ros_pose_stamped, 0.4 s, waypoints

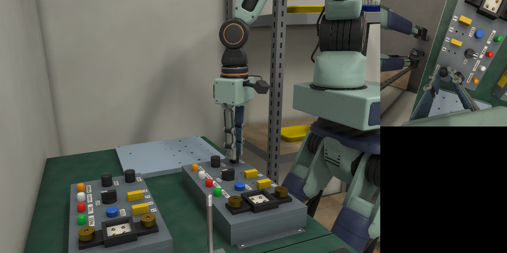R 368 29 68, 0 0 -100, 82 58 1, 23. Base. Camera 713 704 348, -31 -91 -28, -94 33 -3
pose: {position: {x: 0.3678, y: 0.0287, z: 0.0680}, orientation: {x: 0.460, y: 0.888, z: 0.003, w: 0.001}}
gripper: {position: 0.0226}
base: {forward: 0.0000, left: 0.0000, turn_left: 0.000}

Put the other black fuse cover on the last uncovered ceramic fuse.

pose: {position: {x: 0.3675, y: 0.0281, z: 0.0657}, orientation: {x: 0.789, y: 0.615, z: 0.003, w: 0.001}}
gripper: {position: 0.0008}
base: {forward: 0.0003, left: -0.0001, turn_left: 0.000}
